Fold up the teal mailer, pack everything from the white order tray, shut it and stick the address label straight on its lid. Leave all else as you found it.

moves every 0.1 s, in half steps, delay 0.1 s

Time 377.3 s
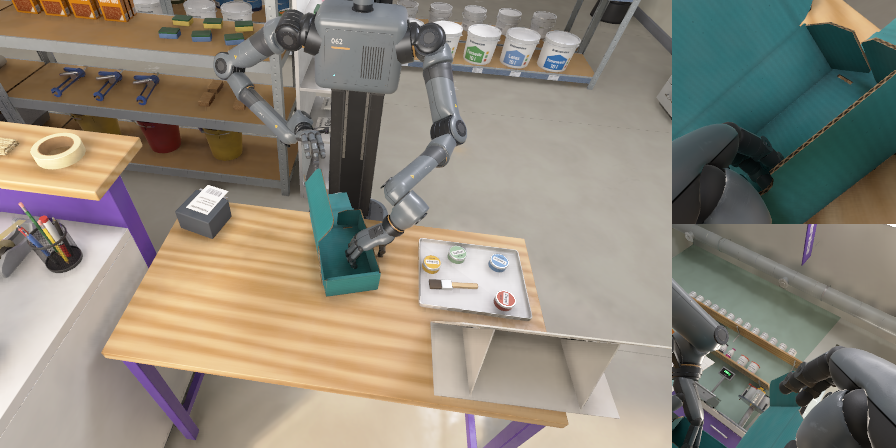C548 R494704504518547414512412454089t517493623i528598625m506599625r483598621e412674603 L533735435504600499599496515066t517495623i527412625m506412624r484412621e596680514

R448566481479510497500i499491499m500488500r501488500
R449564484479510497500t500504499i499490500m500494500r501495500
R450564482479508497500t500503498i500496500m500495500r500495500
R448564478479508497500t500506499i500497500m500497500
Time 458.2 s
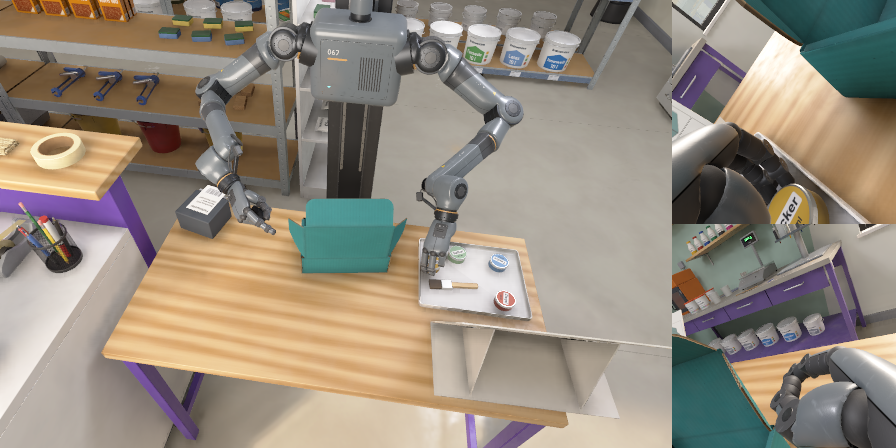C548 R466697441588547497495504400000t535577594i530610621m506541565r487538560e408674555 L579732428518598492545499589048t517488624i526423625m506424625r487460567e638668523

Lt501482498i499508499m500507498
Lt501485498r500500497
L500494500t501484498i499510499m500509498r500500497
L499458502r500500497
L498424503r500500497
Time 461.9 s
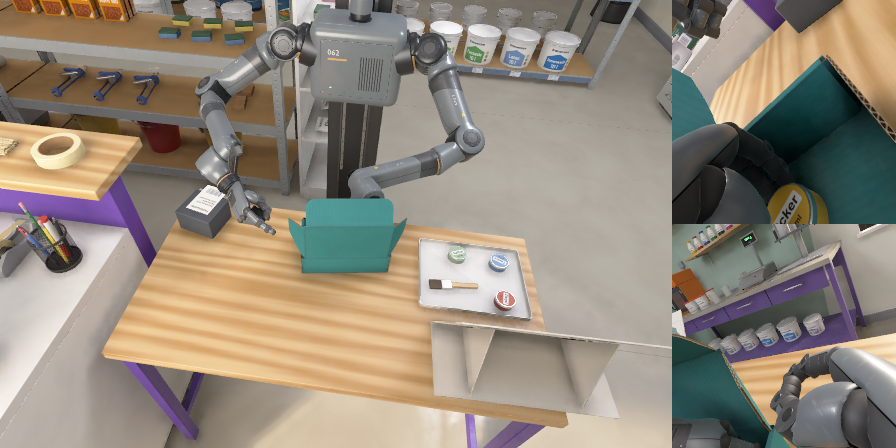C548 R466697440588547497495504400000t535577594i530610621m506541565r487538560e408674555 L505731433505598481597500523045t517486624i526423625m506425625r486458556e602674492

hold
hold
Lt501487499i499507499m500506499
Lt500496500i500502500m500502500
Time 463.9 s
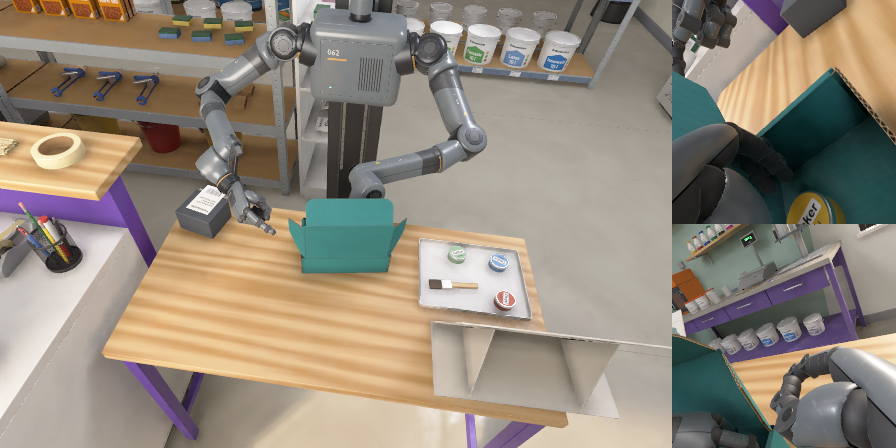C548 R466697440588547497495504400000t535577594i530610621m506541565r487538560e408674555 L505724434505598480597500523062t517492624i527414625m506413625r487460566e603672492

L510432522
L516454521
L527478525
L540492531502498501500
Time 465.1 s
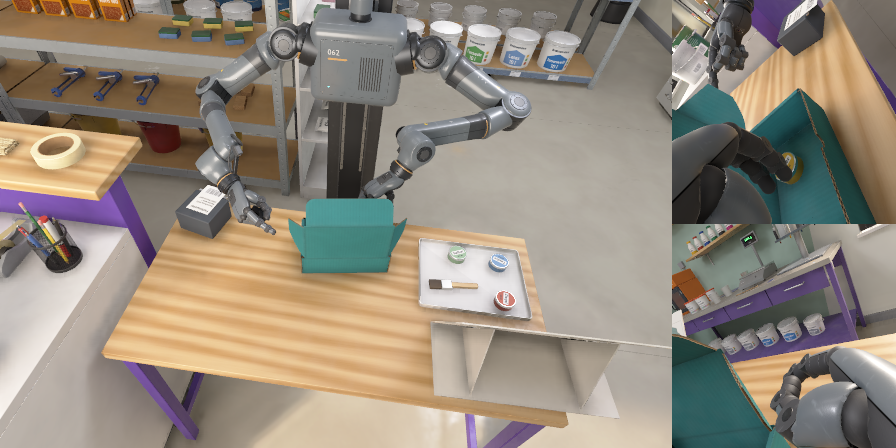C548 R466697441588547497495504400000t535577594i530610621m506541565r487538560e408674555 L540708454505598480597500526064t517493624i527413625m506413625r487460566e638656514

L588502501503496499500
L582502491
L580502482500496500500
L580504475500494500500
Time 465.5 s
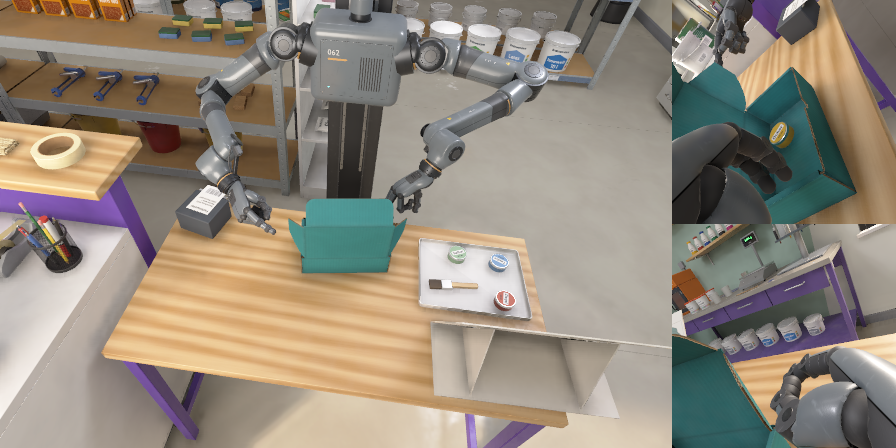C548 R466697441588547497495504400000t535577594i530610621m506541565r487538560e408674555 L560708456506598481596500528064t517493624i527413625m506413625r487460566e647639525

L582506472501494498500
L585506467501494498500
L583508465500494500500
L579512465500494500500
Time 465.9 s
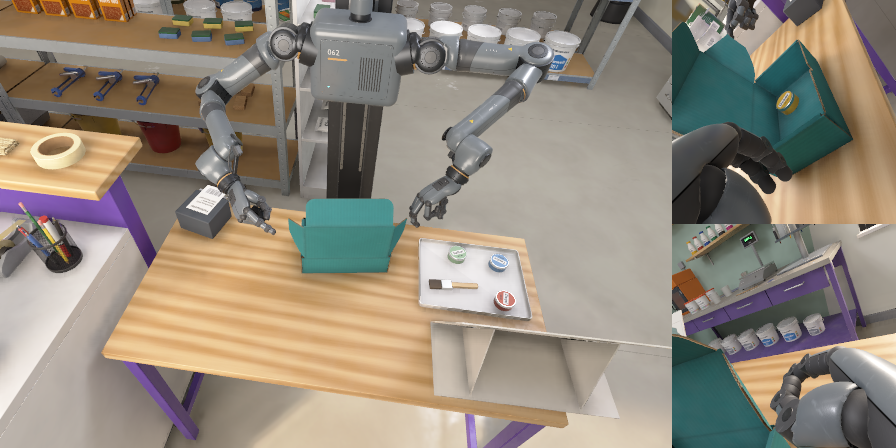C548 R466697441588547497495504400000t535577594i530610621m506541565r487538560e408674555 L578709449507598481595500532064t517493624i527413625m506413625r487460566e648629530

L571514466501494498500
L567518465501496498500
L558530465
L548540466500498500500
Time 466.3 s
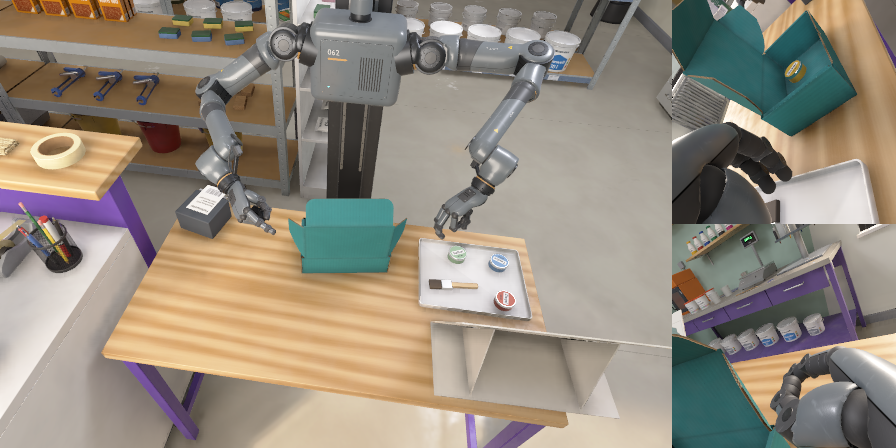C548 R466697441588547497495504400000t535577594i530610621m506541565r487538560e408674555 L594712442507598482593500536064t517493624i527413625m506413625r487460566e648629530

L527528479
hold
hold
L499498502
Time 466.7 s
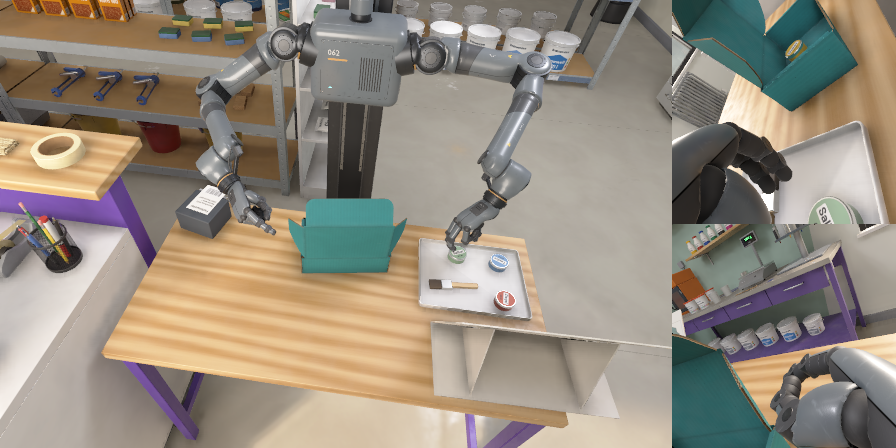C548 R466697440588547497495504400000t535577594i530610621m506541565r487538560e408674555 L601718437507598482593500537064t517493624i527413625m506413625r487460566e648636528

L500502500
L502516501
L504530505
L505536508
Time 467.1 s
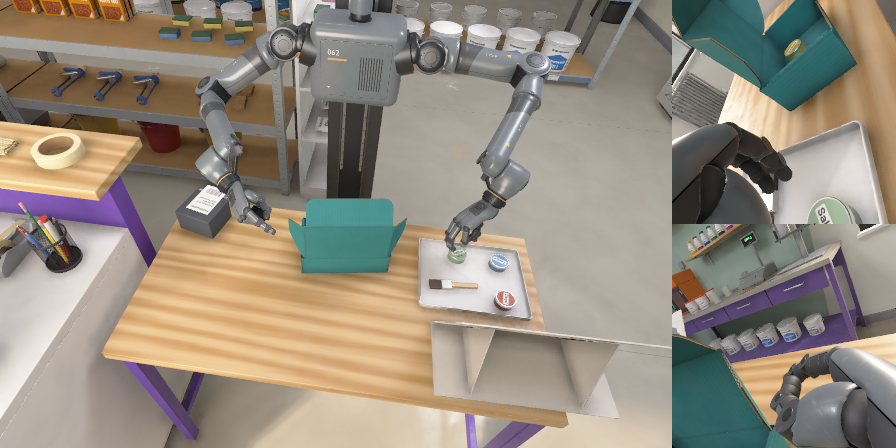C548 R466697441588547497495504400000t535577594i530610621m506541565r487538560e408674555 L601719437508598482593500537064t517493624i527413625m506413625r487460566e648636528

L502536508
L503536506
L501534503
L500530500
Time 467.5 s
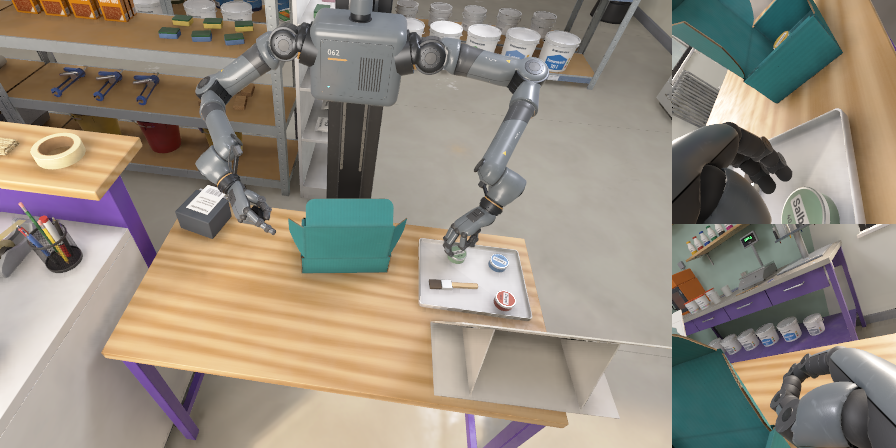C548 R466697441588547497495504400000t535577594i530610621m506541565r487538560e408674555 L602727438508598482593500537064t517493624i527413625m506413625r487460566e648641528

L500528500
hold
L500504500
L500500500
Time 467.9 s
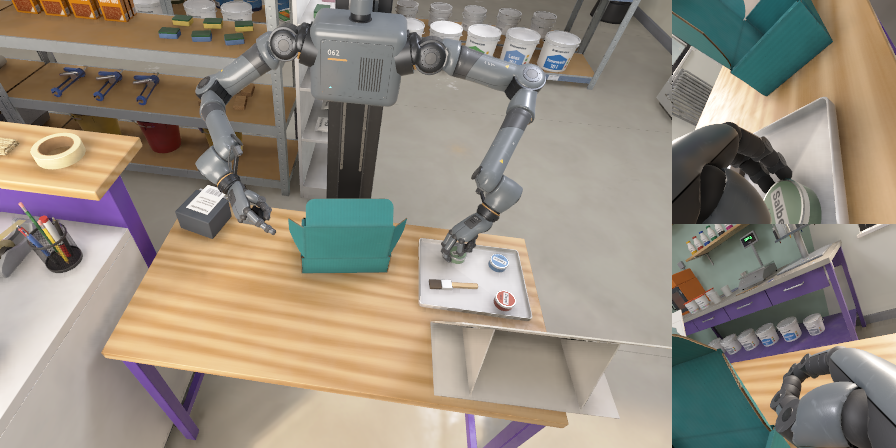C548 R466697440588547497495504400000t535577594i530610621m506541565r487538560e408674555 L602733439507598482593500537064t517493624i527413625m506413625r487460566e647645528

hold
Lt500498500i500502500m500503500
Lt500496500i500504500m500505500
Li500504500m500505500
Lt500496500i500505500m500505500
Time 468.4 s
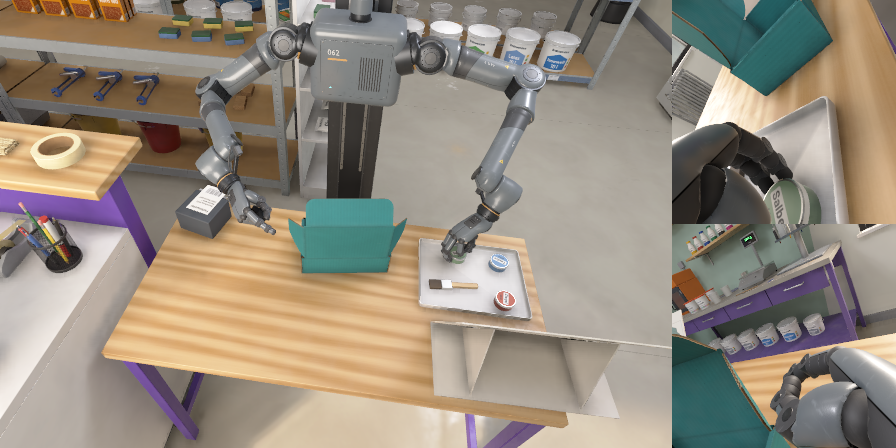C548 R466697441588547497495504400000t535577594i530610621m506541565r487538560e408674555 L602733438508598482593500537058t517491624i527416625m506416625r487460566e647645528

Lt500496500i500505500m500505500
Lt500496500i500505500m500505500
Lt500496500i500505500m500506500
Lt500496500i500505500m500506500
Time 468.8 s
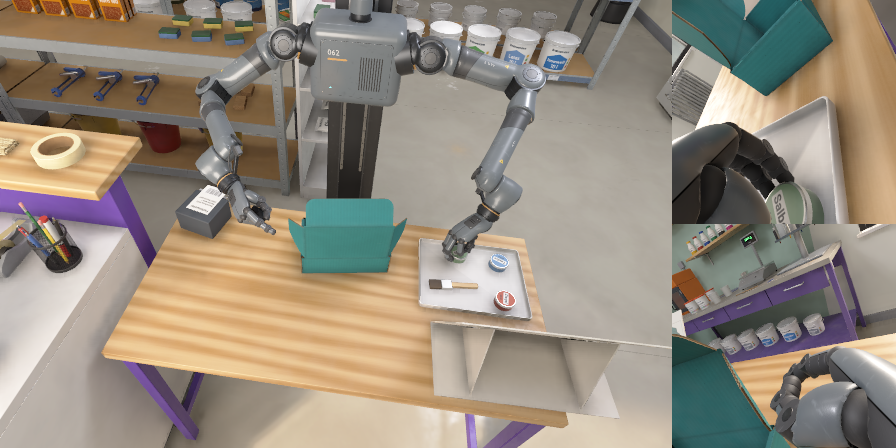C548 R466697441588547497495504400000t535577594i530610621m506541565r487538560e408674555 L602733438508598482593500537049t517487624i526421625m506422625r487460566e647645528

Lt500498500i500501500m500501500
Lt500492499i500503499m500503498r500500499
Lt501485498i500505499m500505498r500500497
Lt501484498i499507499m500507498
Lt501483497i499509499m500509498r500500497
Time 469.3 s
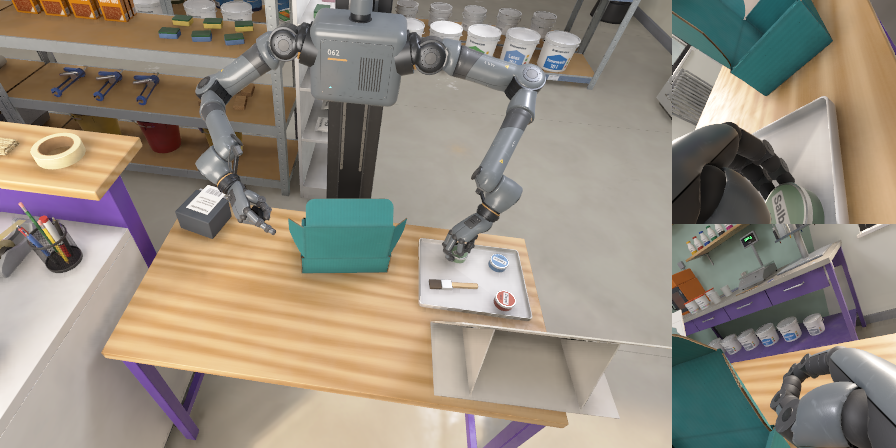C548 R466697441588547497495504400000t535577594i530610621m506541565r487538560e408674555 L602733438508598482593500537046t517486624i526423624m506423624r487460565e647645528

L500492500r500500497
L501456503e505462503
L500422504t501484498r500500497
L496424507
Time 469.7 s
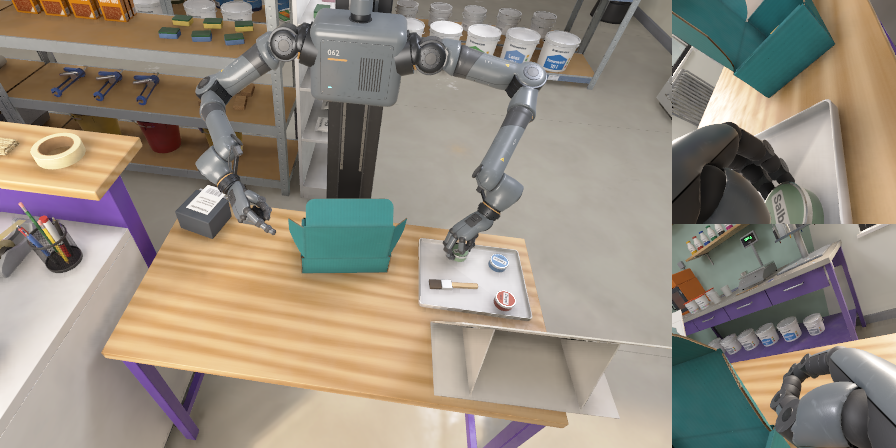C548 R466697440588547497495504400000t535577594i530610621m506541565r487538560e408674555 L602729439507598482593500537045t517485623i526423625m506423624r487460562e648641528

L489446510r500500497
L476464516
L459472522500502500500
L437476528r500499499
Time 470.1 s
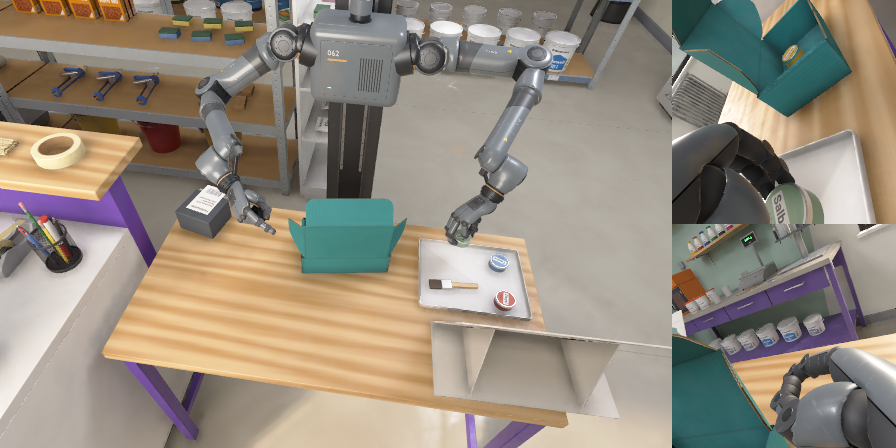C548 R466697441588547497495504400000t535577594i530610621m506541565r487538560e408674555 L599716441508598482593500537045t517485624i526423625m506424624r487460558e648631530

L420476534500502500500
L407480536
L401482534r500499499
L401484534501502503500
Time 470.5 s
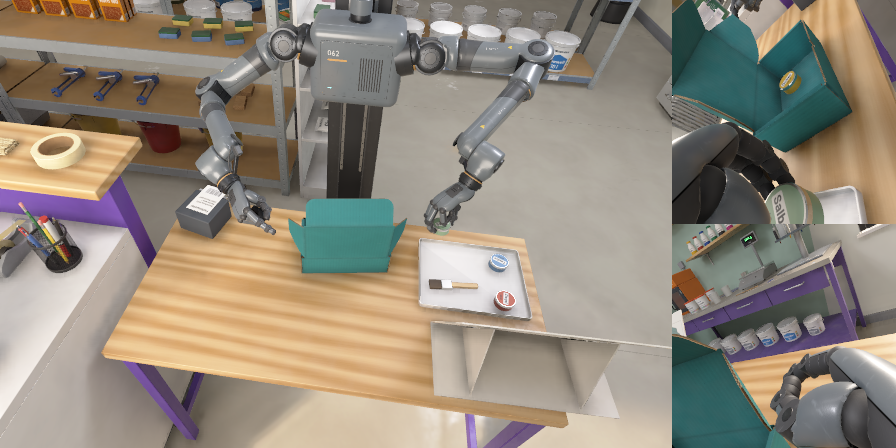C548 R466697441588547497495504400000t535577594i530610621m506541565r487538560e408674555 L582711448508598481594499535045t517485624i526424625m506424624r487459557e648629530

L402486533
L409490525500502500500
L415496517
L414500500
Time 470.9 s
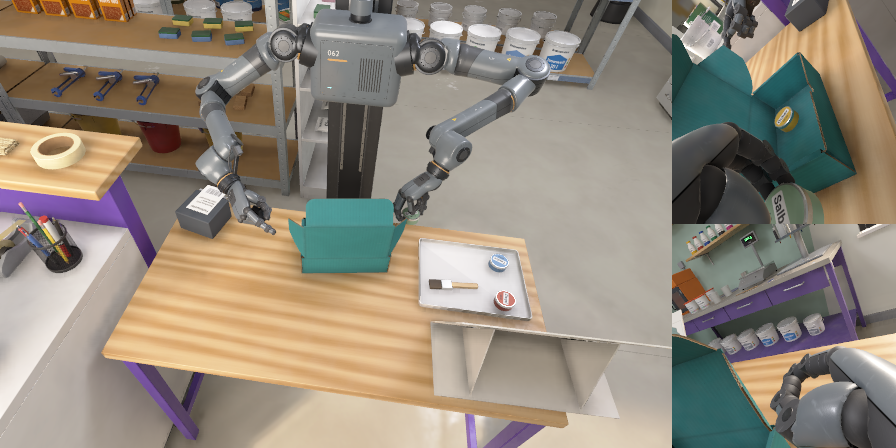C548 R466697441588547497495504400000t535577594i530610621m506541565r487538560e408674555 L561709455507598482594499534045t517485624i526424625m506424624r487458557e647640526

L412502480499502502500
L408502459
L408500448
L416500446
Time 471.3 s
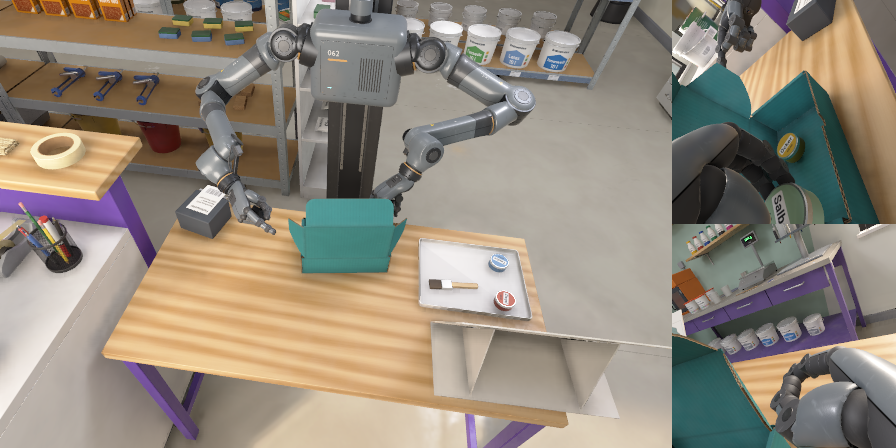C548 R466697441588547497495504400000t535577594i530610621m506541565r487538560e408674555 L542709451507598482594500533045t517485624i526424625m506424624r487458557e637657513

L433502449
L458506461
L480518472
L497550477t502483497r500499500
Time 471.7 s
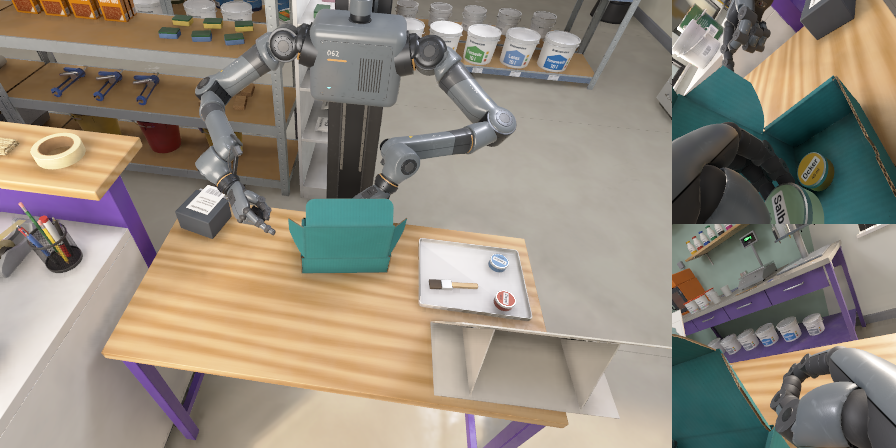C548 R466697440588547497495504400000t535577594i530610621m506541565r487538560e408674555 L526710440507598482594499533045t517485624i526424625m506424624r487458557e623665500

L506580478
L508588479
L506578482
L503556490
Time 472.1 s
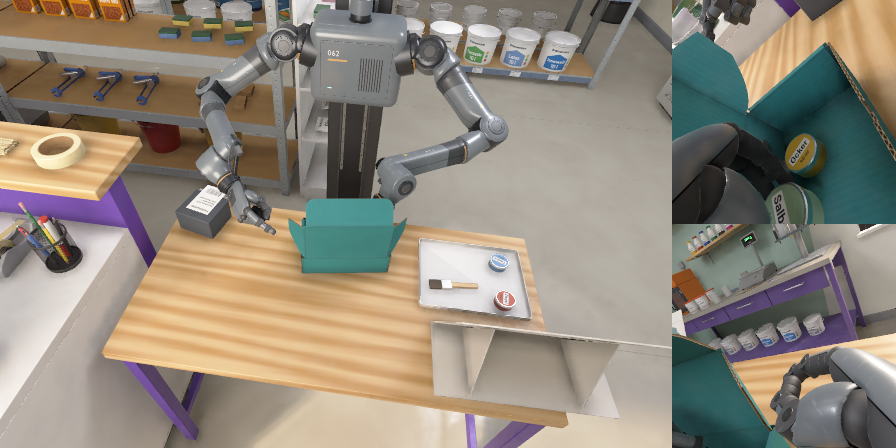C548 R466697441588547497495504400000t535577594i530610621m506541565r487538560e408674555 L526725435507598482594500533045t517485623i526423625m506424624r486457557e619671501

L501534498e492506502
L499516502
hold
hold
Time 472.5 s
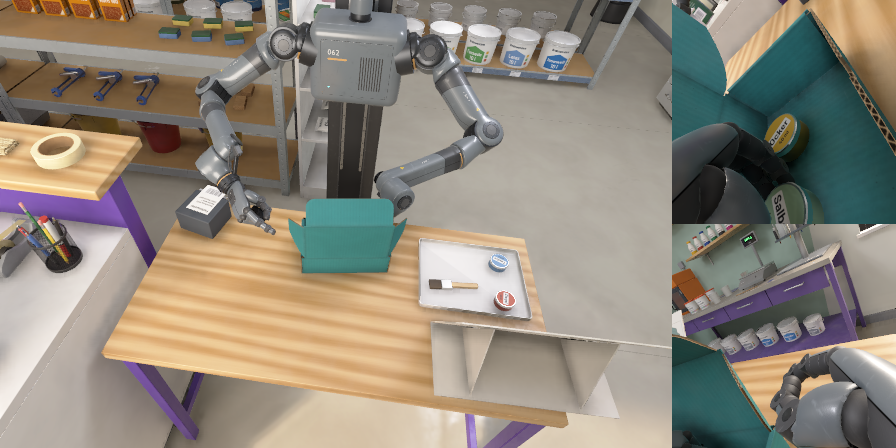C548 R466697440588547497495504400000t535577594i530610621m506541565r487538560e408673555 L526733434507598482594500533045t517485623i526423625m506424624r486457557e617673501

hold
Lt501492499i500504499m500504499
Lt499500500i500501500m500501500
Lt500501500i500499500m500499500
Lt500501500i500498500m500498500
Lt500501500i500497500m500497500
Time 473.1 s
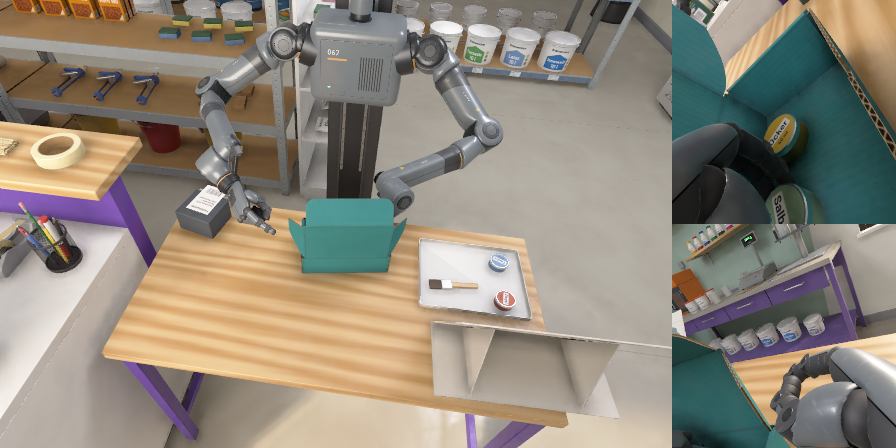C548 R466697441588547497495504400000t535577594i530610621m506541565r487538560e408674555 L526733434507598481594500533048t517487623i526423625m506423625r486457557e617673501

Lt500502500i500497500m500497500
Lt500506500i501493500m500493500r500501504
Lt500504500r500501505
Lr500501505
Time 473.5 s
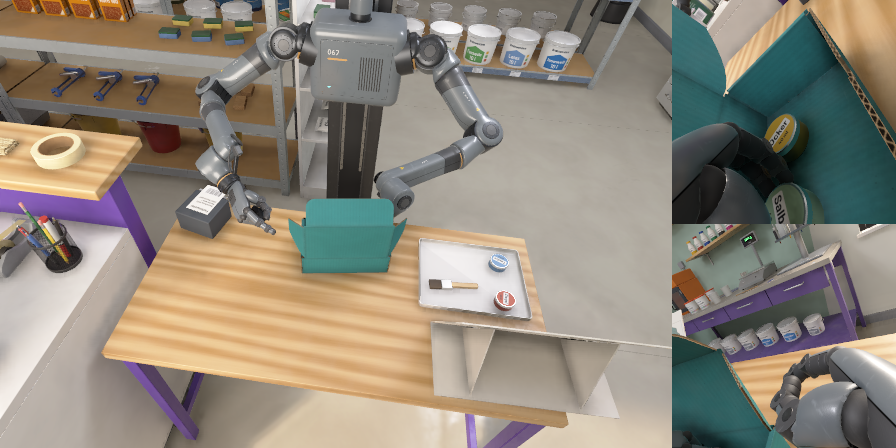C548 R466697441588547497495504400000t535577594i530610621m506541565r487538560e408674555 L526733434507598481594500533057t517491623i527417625m506417625r487458559e618673501

Li500499500r500501505
Lr500501505
Lr500501504
hold
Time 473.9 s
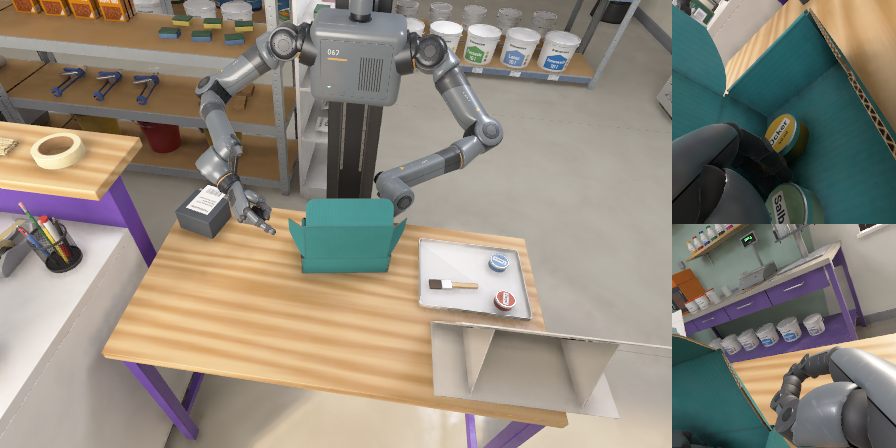C548 R466697441588547497495504400000t535577594i530610621m506541565r487538560e408674555 L526733434507598481594500533061t517492623i527415625m506415625r487459565e618673501

hold
L500464504t500501500i500499500m500498500
L499426509
L498412515
L496416523i500499500
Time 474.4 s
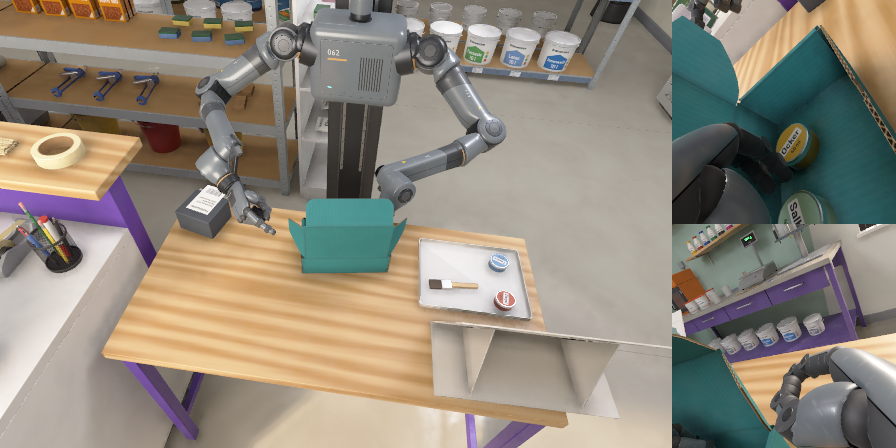C548 R466697440588547497495504400000t535577594i530610621m506541565r487538560e408674555 L526726435506598481594500533063t516493623i527414625m506413625r487459566e619670501

L497432524501500498500
L505450524501498498500
L527472530500496500500
L552490542500494500500
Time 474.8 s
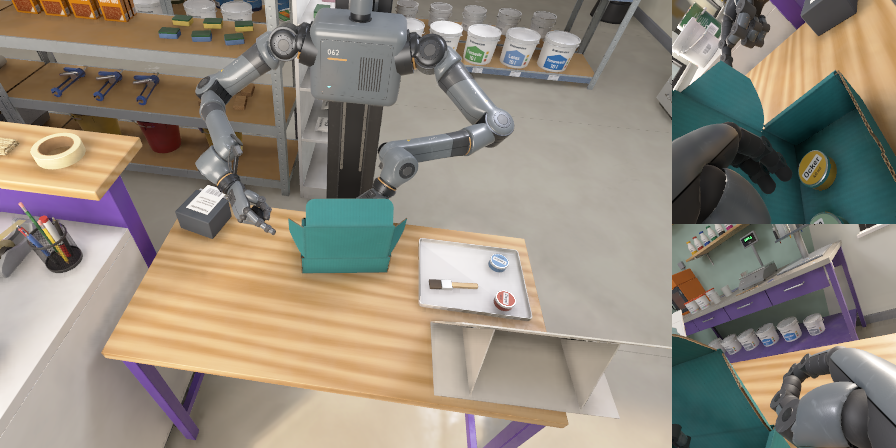C548 R466697441588547497495504400000t535577594i530610621m506541565r487538560e408674555 L526710440507598481594500534064t516493623i527413625m506413625r487459566e623665500

L575498554502492501500
L587500556502492501500
L591500551501494498500
L590500540501494498500
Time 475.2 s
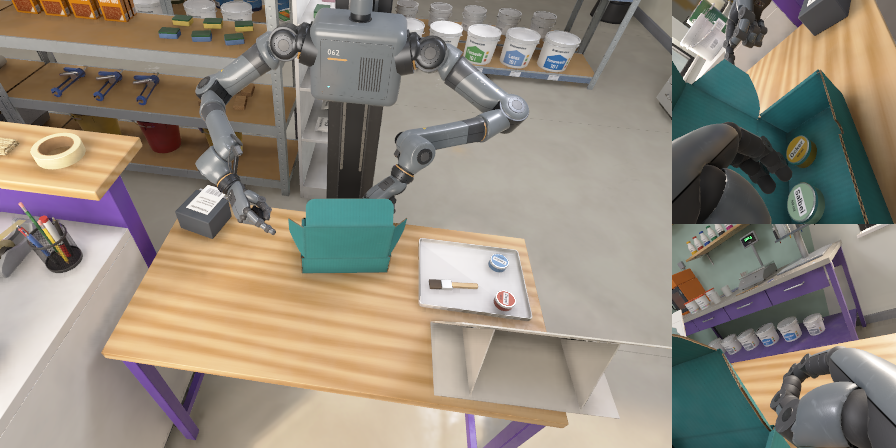C548 R466697441588547497495504400000t535577594i530610621m506541565r487538560e408674555 L541709451507598481592500539064t516493623i527413625m506413625r487459566e637659513

L585502518501492498500
L580502498501492498500
L580502487502494501500
L583502482502494501500
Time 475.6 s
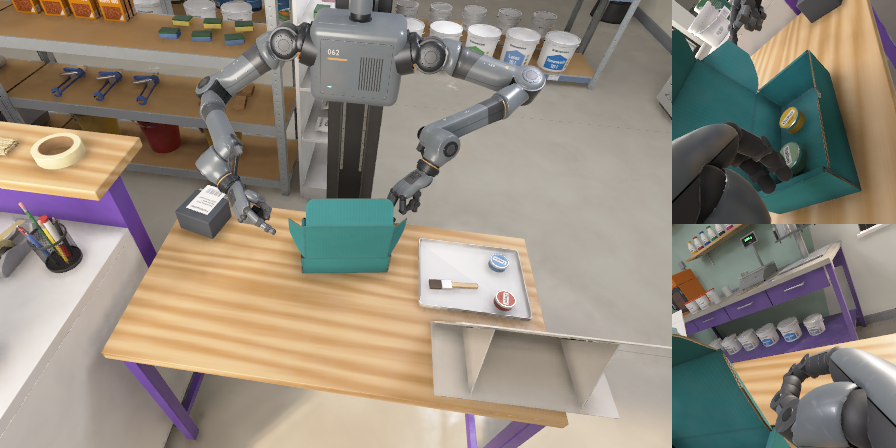C548 R466697441588547497495504400000t535577594i530610621m506541565r487538560e408674555 L560709455509598482590500544064t516493623i527413625m506413625r487459566e647643527

L587500479500494500500
L588500477500492500500
L587502475501492498500
L588504473501494498500
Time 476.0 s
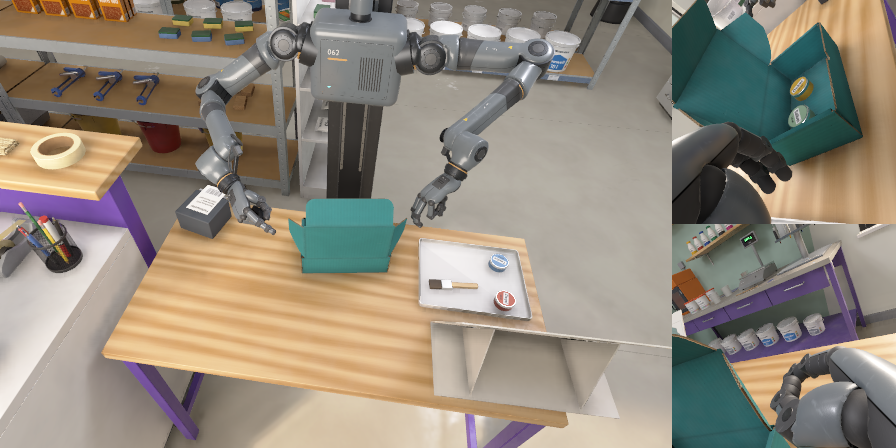C548 R466697441588547497495504400000t535577594i530610621m506541565r487538560e408674555 L579709451509598483588500548064t516493623i527413625m506413625r487459566e649627533

L586502472500494500500
L586502472500492500500
L585502471501492498500
L583504470501494498500
